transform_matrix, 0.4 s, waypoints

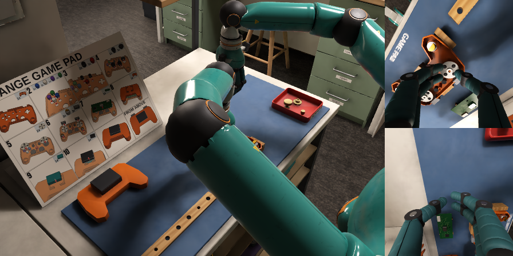R 621 -230 101, 0 0 -100, -100 4 0, 7, tips 0 -12 146, 12 12 146, -12 12 147. L 514 -18 59, 0 0 -100, 80 60 0, 21, tips 0 20 145, 12 -18 146, -12 -19 146. Base. Camera 147 525 720, 47 -58 -66, -78 -63 0
right matrix: -0.039 -0.999 -0.003 0.621 -0.999 0.039 -0.001 -0.230 0.001 0.003 -1.000 0.101; gripper: 0.007; thumb: 0.000 -0.012 0.146; index: 0.012 0.012 0.146; middle: -0.012 0.012 0.147
left matrix: -0.597 0.802 -0.001 0.514 0.802 0.597 0.000 -0.018 0.000 -0.001 -1.000 0.059; gripper: 0.021; thumb: 0.000 0.020 0.145; index: 0.012 -0.018 0.146; middle: -0.012 -0.019 0.146
base: 0.000 0.000 0.000

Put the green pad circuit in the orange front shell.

right matrix: -0.039 -0.999 -0.001 0.636 -0.999 0.039 -0.001 -0.139 0.001 0.001 -1.000 0.101; middle: -0.012 0.011 0.147
left matrix: -0.598 0.802 0.000 0.527 0.802 0.598 -0.002 -0.001 -0.001 -0.001 -1.000 0.094; gripper: 0.024; thumb: 0.000 0.021 0.145; index: 0.012 -0.020 0.147; middle: -0.012 -0.020 0.146
